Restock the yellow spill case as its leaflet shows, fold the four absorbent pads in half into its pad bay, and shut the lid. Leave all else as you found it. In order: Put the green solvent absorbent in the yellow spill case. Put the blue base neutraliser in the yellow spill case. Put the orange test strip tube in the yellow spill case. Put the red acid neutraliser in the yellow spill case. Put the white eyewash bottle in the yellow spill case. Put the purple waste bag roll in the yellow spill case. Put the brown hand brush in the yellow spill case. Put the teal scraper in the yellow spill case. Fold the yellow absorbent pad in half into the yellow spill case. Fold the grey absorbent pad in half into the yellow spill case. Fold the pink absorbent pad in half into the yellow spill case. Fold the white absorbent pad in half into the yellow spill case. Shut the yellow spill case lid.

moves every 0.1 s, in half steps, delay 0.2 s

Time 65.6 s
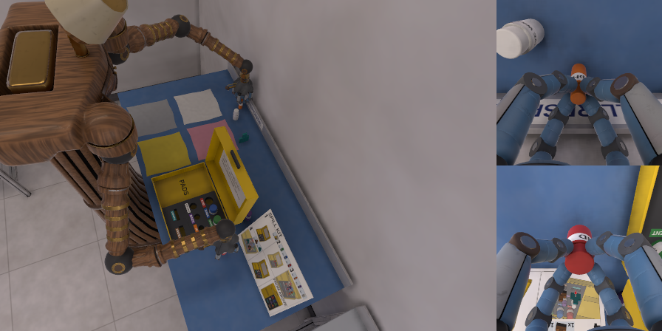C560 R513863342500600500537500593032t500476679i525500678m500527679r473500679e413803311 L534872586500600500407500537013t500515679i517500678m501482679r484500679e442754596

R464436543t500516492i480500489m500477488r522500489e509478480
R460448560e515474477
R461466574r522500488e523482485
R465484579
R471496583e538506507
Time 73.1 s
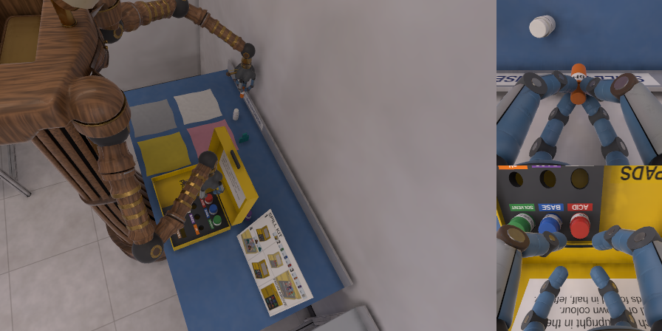C560 R491843409500600500537500593052t500464679i535500678m500536679r464500679e442776317 L534844586500600500407500537013t500515679i517500678m500482679r484500679e441725597

hold
hold
L498494498
R498496496 L496496496
R501492480 L483496483
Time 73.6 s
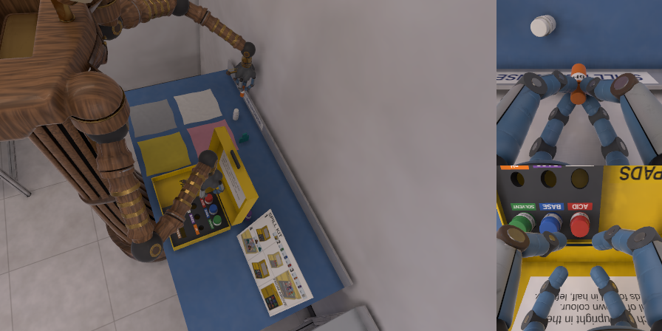C560 R491842409500600500537500593052t500464679i535500678m500536679r464500679e442773317 L534843586500600500407500537013t500515679i517500678m500482679r484500679e442723596

R504490460 L467496469
R506486442 L452496456
R507482428 L444496446e471492517
R509478420 L437498436e475492515
R511476416 L433498433e474496513
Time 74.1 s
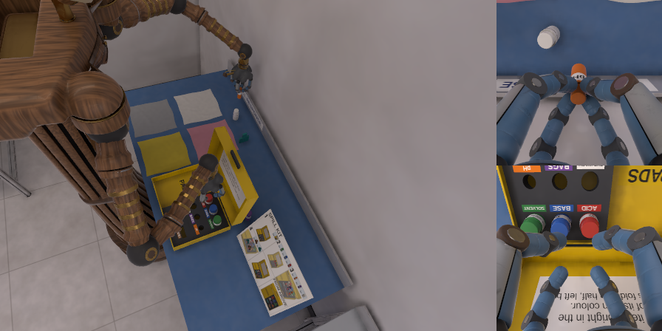C560 R493840401500600500537500593052t500464679i535500678m500536679r464500679e439770311 L528842580500600500407500537013t500515679i517500678m500482679r484500679e437723599

R513476413e457470466 L431496433e472500513
R513476413e445486478 L431494433e474500511
R511476416e438500490 L427494435e474500511
R509474416e442500496 L427494435e476502509
R509468418e459484486 L429496437e478506507
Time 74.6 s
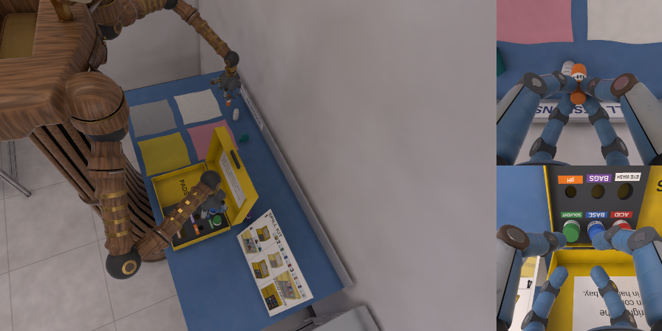C560 R496834379500600500537500593052t500464679i535500678m500536679r464500679e426760300 L511842562501600501407501537013t500515679i517500678m500482679r484500679e428721604

R511462418e464488489 L431498435t500484491i480500489m501523486e482510503
R511460418e462498499 L431498433e486512501
R507462418e468488493 L433496431e490514498
R507460420e477478485 L435494428
R507458422e478498499 L437494426
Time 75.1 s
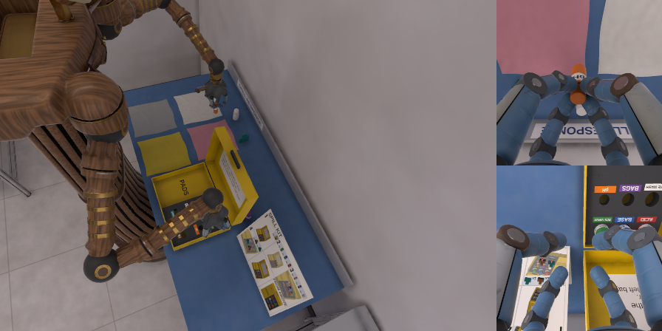C560 R499825356500600501537499593052t500464679i535500678m500536679r464500679e412758298 L492841545501600500407501537013t500515679i517500679m501482679r484500679e422722606

R507458422e482500503 L437498424
R507458422498500500500 L439502426
R507452422496496498500 L441504426
R509446426496492496500e493480486 L443502424
R509442432492490496500e496496498 L441500422
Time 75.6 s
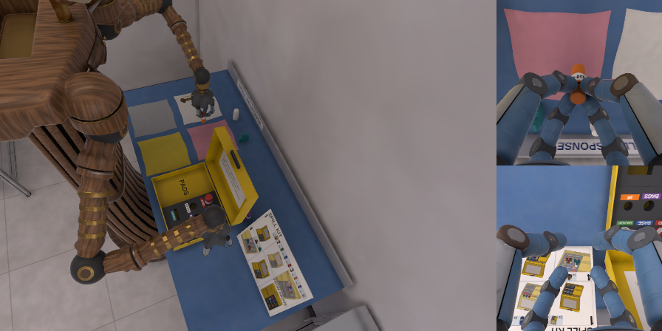C560 R501814334500600500537500593052t500464679i535500678m500536679r464500679e405754295 L475840525501600500407500537013t500515679i517500679m501482679r484500679e421729604

R508440440490486494500e498482488 L439502424
R508434446488482492500e497466478 L439502428
R508430450486480491500e500484490 L441500428
R508428450486480491500e498484492 L441498428
R506432452486480491500e496474488 L443500424
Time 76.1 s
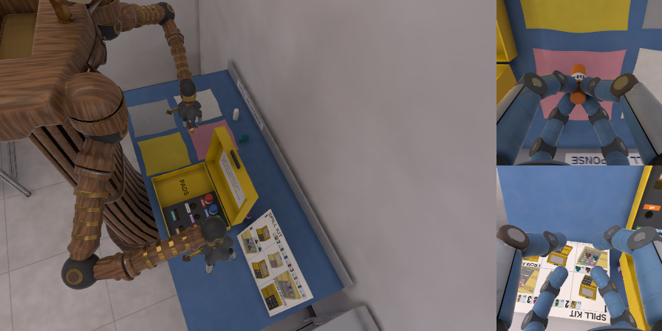C560 R505798315505600494526505596052t500464679i535500678m500536679r464500679e402748291 L459841504500600500407500537013t500515679i517500679m501482679r484500679e423742597

R504436456486482493500e498490496 L453500418
R503444464488484492500e500500500 L469500411
R505456472492486494500e498490494 L487500410
R503466478494490496500 L501502412
R500480488 L509504412
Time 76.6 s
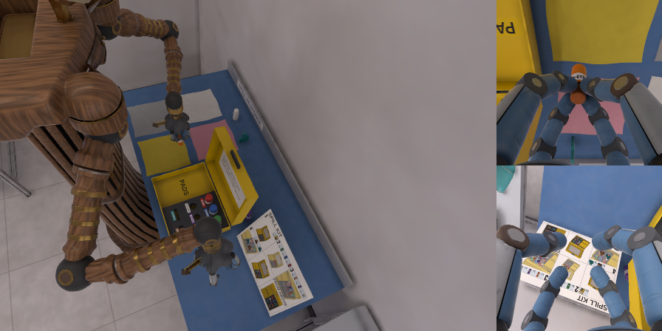C560 R507780302515597483509515598052t500464679i535500678m500536679r464500679e401744290 L447841482500600500407500537013t500515679i517500679m501482679r484500679e430757583

L514506409
R496498502498500498500 L512504407
L508500408t500484490i479500487m499523486r521500487
R496498502500500500500 L508500408
L510504408
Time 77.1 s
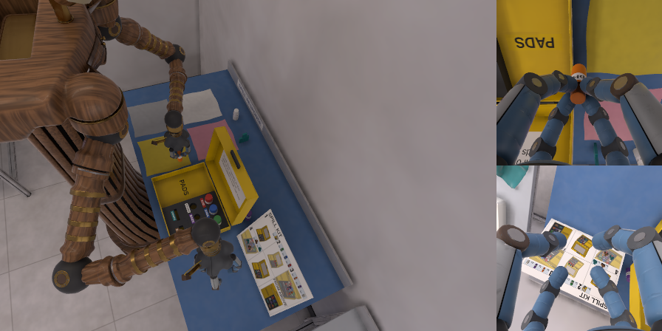C560 R508776298517597481505518598052t500464679i535500678m500536679r464500679e400742289 L450842456499600501407499537013t500515679i517500679m501482679r484500679e438773560

L513504409
L518502409
L525500411e518516409
L531500413e525508413
L537502415e529500415
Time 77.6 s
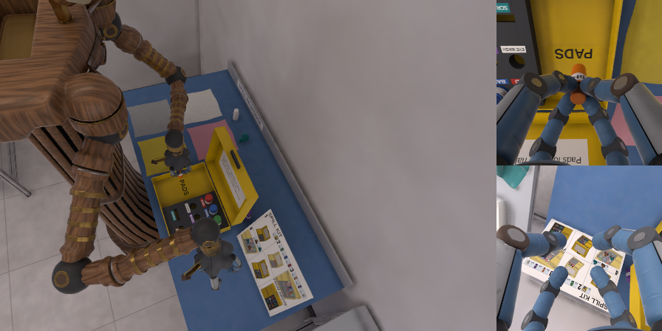C560 R508776298517597481505518598052t500464679i535500678m500536679r464500679e400742288 L454843431499600501407499537013t500515679i517500678m501482679r484500679e442784533

L539502416e533492419
L541500416e537484421
L543500418e539476422
L541500416e539472422
L539500416e537468421
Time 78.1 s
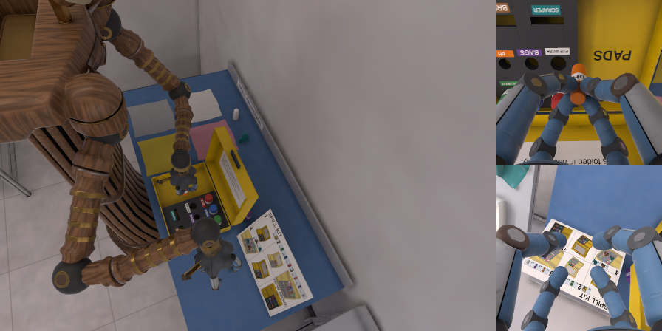C560 R508776298517597481505518598052t500464679i535500678m500536679r464500679e400742288 L463844407499600502407498537013t500515679i517500678m501482679r484500679e450783509

L541504414e535464419
L543508416e531460419
L545518420
L545528428
L542536446
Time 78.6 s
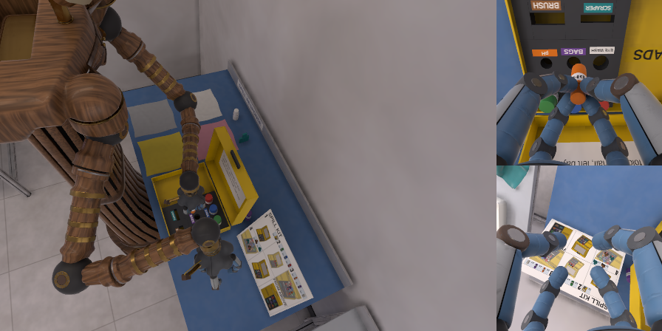C560 R508776298517597481505518598052t500464679i535500678m500536679r464500679e400742288 L474846384499600502407499537013t500515679i517500678m501482679r484500679e459774486

L535540465
L519540483
L508534496
L504520502
Li480499488m499523486
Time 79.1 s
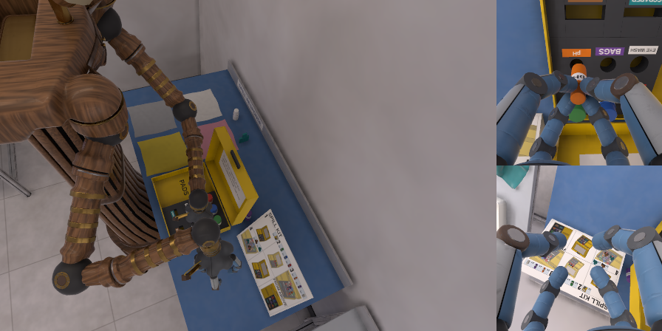C560 R508776298517597481505518598052t500464679i535500678m500536679r464500679e400742288 L483857370499600501407498537013t500515679i517500678m501482679r484500679e460768470

hold
hold
hold
hold
R496496504
R496496506
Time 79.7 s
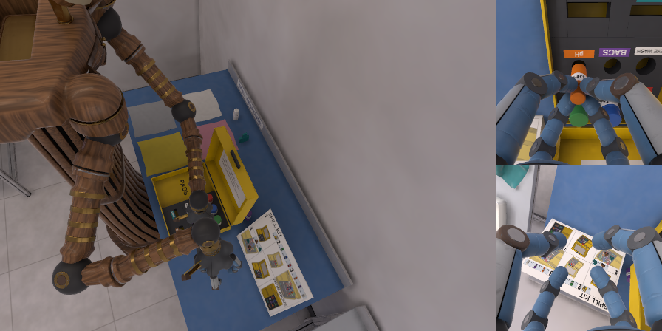C560 R508776298517597481505518598052t500464679i535500678m500536679r464500679e400742288 L484860370500600500407500537013t500515679i517500678m501482679r484500679e459769470

hold
L496498502
hold
hold
L498504502
L498510500
